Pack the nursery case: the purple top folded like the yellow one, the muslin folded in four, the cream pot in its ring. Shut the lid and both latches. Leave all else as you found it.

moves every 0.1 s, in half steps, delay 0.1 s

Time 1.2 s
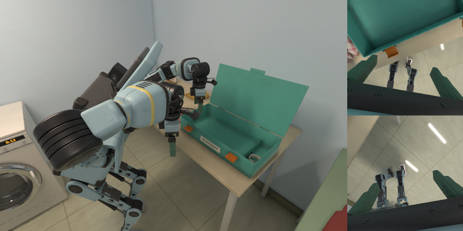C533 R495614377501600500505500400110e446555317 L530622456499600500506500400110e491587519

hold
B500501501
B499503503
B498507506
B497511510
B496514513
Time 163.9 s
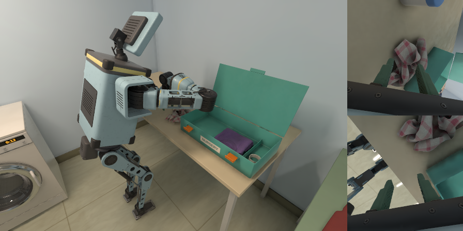C533 R487647500500600500595500530050e538602444 L484666554569571484569429485046e383637606

hold
hold
R499498502
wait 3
L509508495501484498490
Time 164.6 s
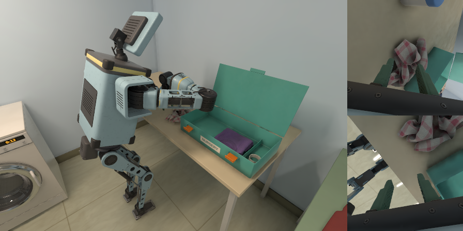C533 R486647501500600500595500530050e538602444 L484666554569571486569429486043e383636606

L516514490501470496500
L517516486501466493500
L517514486501464493500e529548456
L516516487501464496500
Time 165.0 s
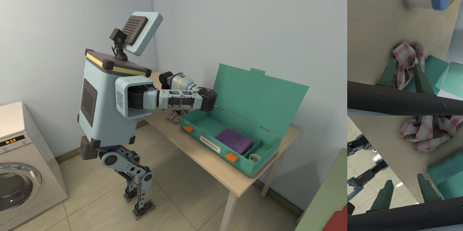C533 R486647501500600500596500530050e538602444 L488669551574568505567426504036e389647597

L517514488501466496500
L516516487501466493500
L513516487501468493500
L509522492501480496500e514522467
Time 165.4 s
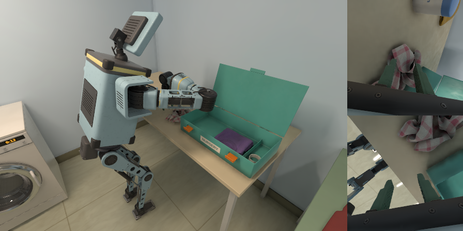C533 R487647501500600500596500530050e538602444 L491672548573565521562424518036e395656586

L506528499
L503532503
L503530503
L503518500
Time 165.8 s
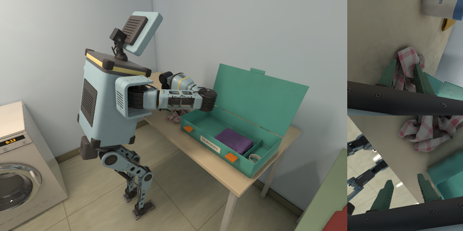C533 R486647501500600500595500530050e538602444 L492679549573564524561423519036e394658584

hold
hold
hold
L508502499
L515502497499500502500
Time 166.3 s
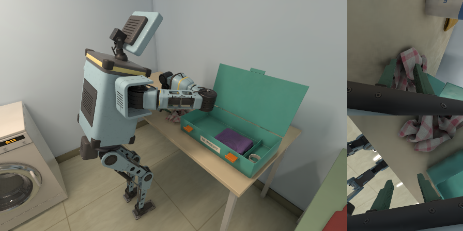C533 R486647501500600500596500530050e538602444 L493680548573564524561423519036e394658583

L518502500
L517500501
L515500504e513496503
L516500506e512494505
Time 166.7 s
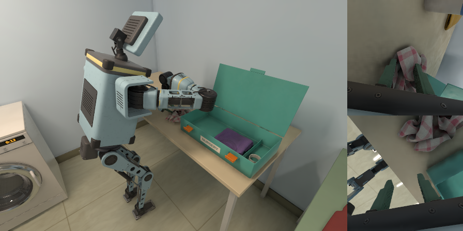C533 R487647501500600500596500530050e538602444 L497680548573565523562424520036e397658583

L516500506e512496502
L515498504e510498501
Re500494500 L505498507e503498503
R500500500 L499494510e496496507
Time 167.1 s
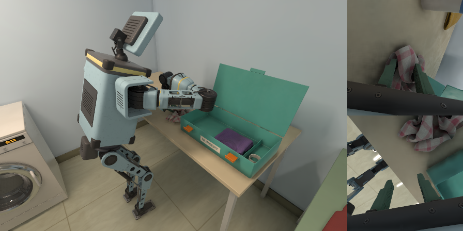C533 R487647501500600500595500530050e538601444 L499679550573565523562424520036e399657583

L495494512e494494508
L495496509e494496508
L496498505
hold
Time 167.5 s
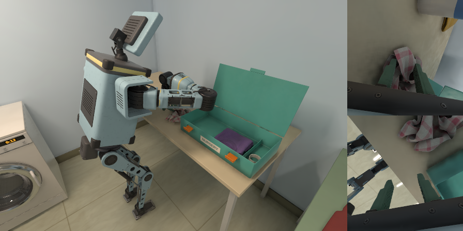C533 R487647501500600500595500530050e538601444 L498679552573565523562424520036e398657584

hold
hold
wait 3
L500500500500500500490
L500500500500500500490
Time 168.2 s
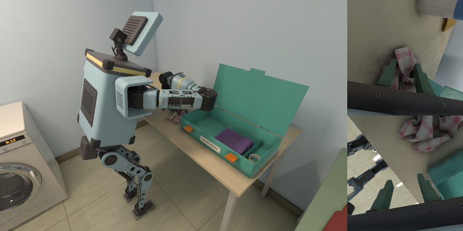C533 R487647501500600500596500530050e538601444 L498679552573565523562424520027e398657584

L500500500500500500490
L500500500500500500490
L500500500500500500490
L500500500500500500484
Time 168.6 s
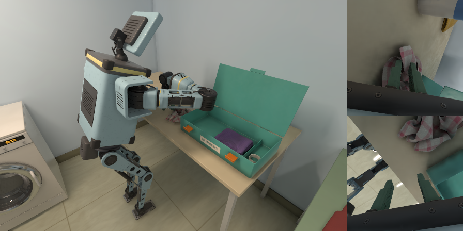C533 R487647501500600500596500530050e538601444 L498679552573565523562424520013e398657584

hold
hold
hold
hold
L497488503499512504500
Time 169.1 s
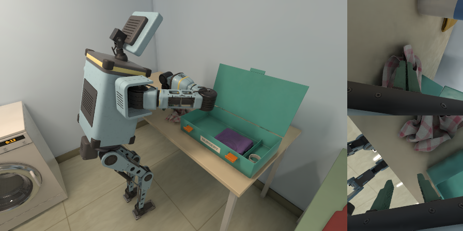C533 R487647501500600500596500530050e538601444 L498679552573565523562424520001e398657584

L495476506498526509500
L492470506498530512500
L492472506498530512500e500456547
L492472506498530512500e500452547
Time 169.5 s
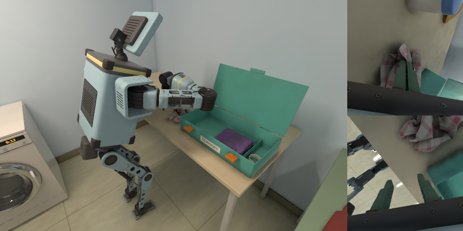C533 R486647501500600500595500530050e538601444 L497673553571570508570429507001e397649594

L491474505498530512500
L495482503499518507500
L499494502500506503500
hold
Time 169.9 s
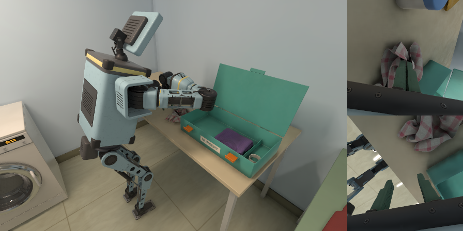C533 R487647501500600500595500530050e538601444 L496669554567574498574433497001e397643599

hold
hold
R498512512500496500492 L499498502502514504500
R496522520500492500500 L497496500505530507500
R494526523500492500500 L499496502505536507500
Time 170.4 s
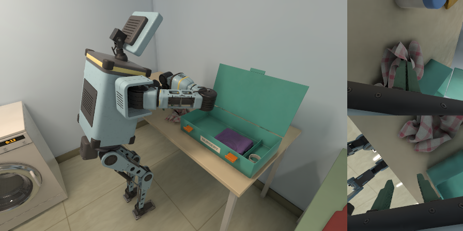C533 R486649502500600500595500532042e538603446 L496669554565575494575434491001e397640601

R494526523500492500500 L499498502505536507500
R495528522500492500500 L497496500506536508500
R495526522500492500500 L494496501506536508500e509464520
R496526523500492500500 L496496502505534509500
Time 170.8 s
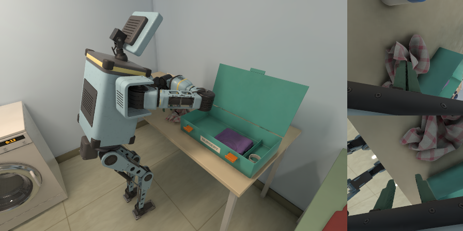C533 R485656508500600500592500538042e537606451 L495668554557580479572440465001e399633605

R495526525500492500500 L496498502505534509500
R494526523500492500500 L497496500505536507500
R494526523502492501500 L496496502505536507500
R495526522502492501500 L496496502506536508500
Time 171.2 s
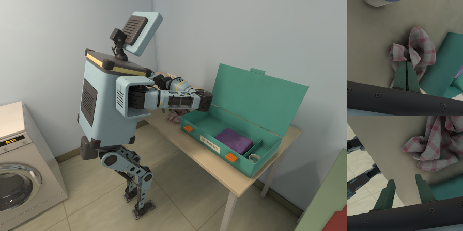C533 R484661513500600500590500544042e535610455 L494667554545584468563445445001e402628607

R495526522500494500500 L496496502506536508500
R495526522500494500500 L495496503506534508500
R495526525501492498500 L495496503506534508500
R495526522501492498500 L495498503506536508500e524478499
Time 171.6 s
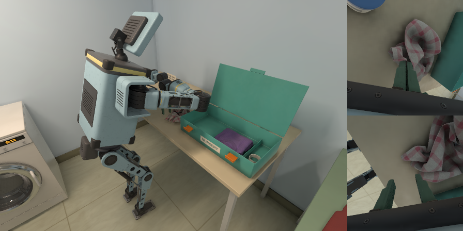C533 R483667517500600500588500548042e533613460 L493667555532587463551451429001e407624607

R495526522500492500500 L495496506506536508500
R495526522500492500500 L495496506506534508500
R495524522500492500500 L495498503505532507500
R497514513 L497496503502520504500
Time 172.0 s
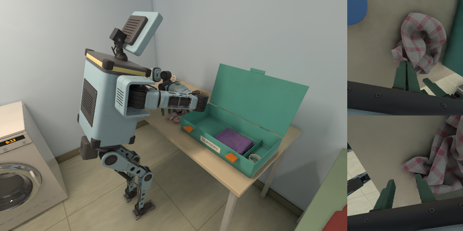C533 R482672522500600499585500553042e531615464 L492666556517590460532457416001e412620606

R499504504
L500500500
hold
hold
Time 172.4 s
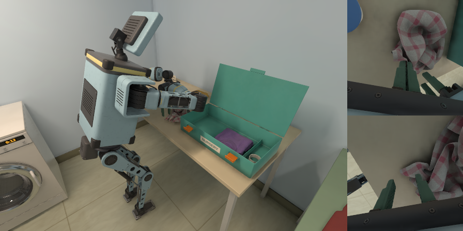C533 R482673524500600499584500554042e531616464 L492665556513590459528457414001e413620606

hold
R500514500
R499526502502500501500
R497532500
R497532500
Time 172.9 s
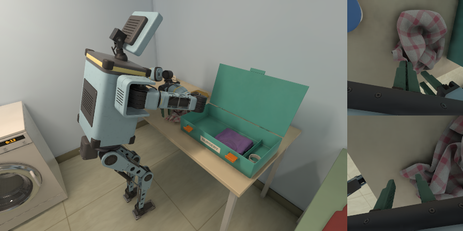C533 R482677524500600500584500554042e530618464 L492665556513590459528457414001e413620606

R499532502e497510500
R499528502
R499516502
hold
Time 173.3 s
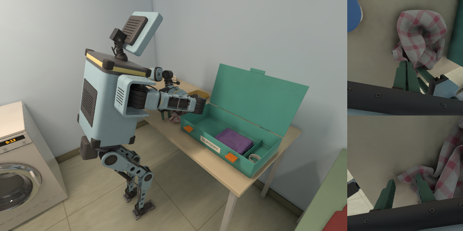C533 R481684524500600500584500554042e529620464 L492665556513590459528457414001e413620606

hold
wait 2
R501502498
R501504498
R498504499
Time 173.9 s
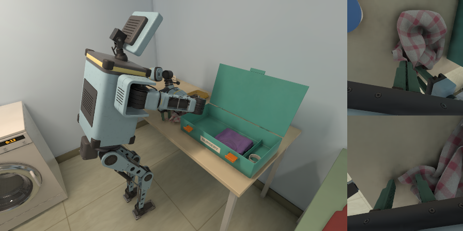C533 R481684524500600500584500554042e529621464 L492665556513590459528457414001e413620606

R500506500
R500506500
R500506500
hold
hold
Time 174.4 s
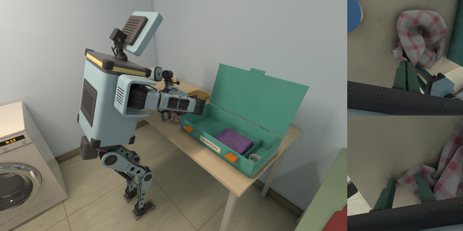C533 R481685524500600500584500554042e529621464 L492665556513590459528457414001e413620606

R500506500500500500460
R500506500500500500460 L500500500
R498504499499500502461
hold
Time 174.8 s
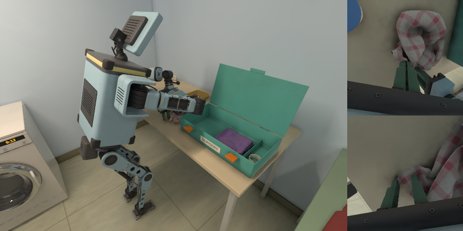C533 R481685524500600501584499554011e529621464 L492666556513590459528457414001e413620606

hold
hold
hold
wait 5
R507488495 L496494502507514501500
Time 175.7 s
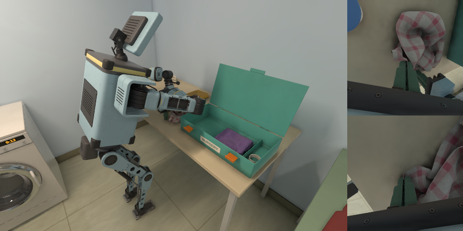C533 R481685524500600500584500554002e529621464 L492665556513590459528457414001e413620606

R512470489500498500500 L491488505513528500500
R514460486 L488484505513532500500
R513460487500498500500 L486486504512532502500
R512460489500498500500 L488486505512534502500
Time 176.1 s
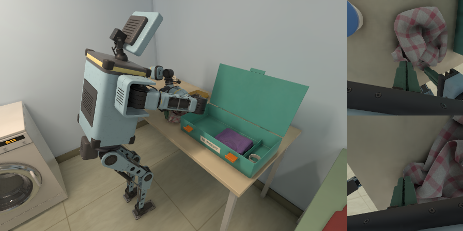C533 R483678521500600501583500555002e532617461 L490663557506593465511464407001e416616606

R513460487500498500500 L488486505513532500500
R514460486500498500500 L488484505513532500500
R513460487500496500500 L489484504513532500500
R515460489 L491484505513532500500
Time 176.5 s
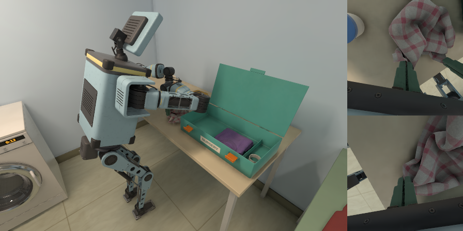C533 R486669519500600501582500557002e534612457 L487659558498596473487473405001e419612606

R512464489497498500500 L489486507512530502500e513476500
R508478494 L493492505507518501500
R501492498
hold
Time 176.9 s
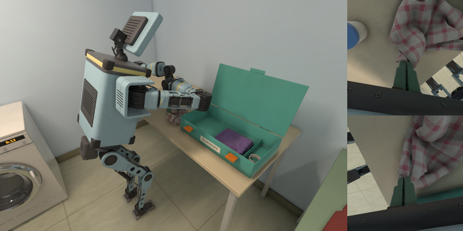C533 R488663517500600500582500558002e535609456 L485657559494598481471480407001e421609606

hold
hold
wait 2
R505478497506498499500 L489482504505510494500
R509456495510498498500e509470479 L478464508509522486500
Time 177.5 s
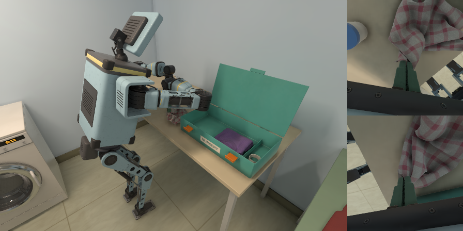C533 R489661517500600501581499558002e536608455 L485656560495598482468481407001e420609606

R511446493511500496500 L474454509511526483500
R509448495511500496500 L474458509511524483500
R511448496513498497500 L475458511511524483500
R512446495513498497500 L475456511510524485500
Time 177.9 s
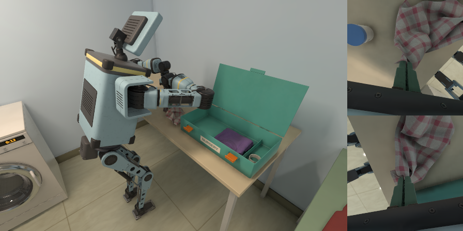C533 R490651516502600509581492558002e538601450 L480647562504599490451493413001e413603611

R512446495510500498500 L477456509510524485500
R511448496510500498500 L477456509511524483500
R511448496511498496500 L475456511511524483500
R512446495511498496500 L477456509510524485500
